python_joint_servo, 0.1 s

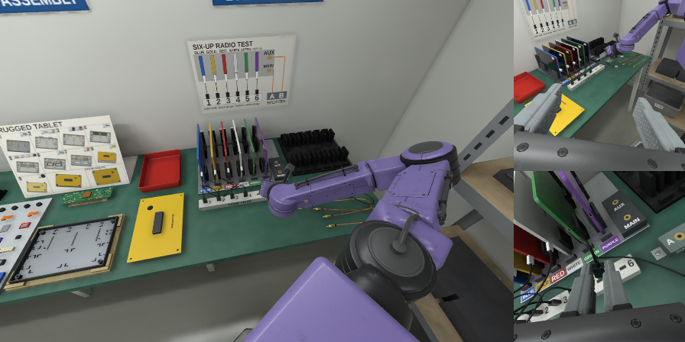R joints 88 90 55 132 -17 80 105, 446 -424 926, 67 -43 -61, -69 -67 -28, 16. L joints 149 108 41 127 -14 -76 128, 383 217 1187, 13 -95 -30, -98 -8 -18, 94. Torso joints 818. Base. Head -42 47. Camera 110 -54 1534, 50 -46 -73, -67 -74 0
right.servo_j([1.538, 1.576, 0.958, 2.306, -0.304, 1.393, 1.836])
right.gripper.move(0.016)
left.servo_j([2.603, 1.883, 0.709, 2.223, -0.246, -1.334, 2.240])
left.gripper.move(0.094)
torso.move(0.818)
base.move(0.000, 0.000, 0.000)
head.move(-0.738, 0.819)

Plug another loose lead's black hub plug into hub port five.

right.servo_j([1.480, 1.374, 0.889, 2.191, -0.502, 1.484, 1.741])
right.gripper.move(0.000)
left.servo_j([2.603, 1.883, 0.709, 2.223, -0.244, -1.334, 2.239])
